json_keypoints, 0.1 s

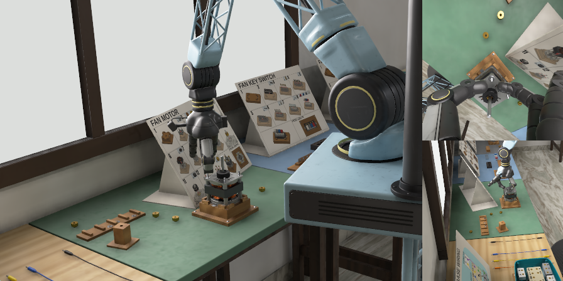R 570 -247 939, 0 0 -100, 52 -85 0, 17, tips 0 -22 157, 30 123 159, 0 19 160, -30 122 160. Base. Camera -184 1257 1524, 42 -86 -29, -90 -42 -6
{"arm": {"points": [570.3, -247.5, 1059.3, 560.1, -231.3, 939.4, 579.5, -263.1, 939.2], "thumb": [0.0, -21.6, 157.3], "index": [30.3, 122.9, 158.6], "middle": [0.0, 19.0, 160.0], "ring": [-30.3, 121.8, 159.6]}, "base": [0.0, 0.0, 0.000]}

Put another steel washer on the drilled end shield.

{"arm": {"points": [571.9, -244.4, 1068.9, 561.4, -228.0, 949.0, 580.9, -259.9, 948.8], "thumb": [0.0, -21.6, 157.4], "index": [30.3, 124.7, 157.0], "middle": [0.0, 19.1, 159.9], "ring": [-30.3, 125.6, 155.9]}, "base": [0.2, 0.0, 0.000]}
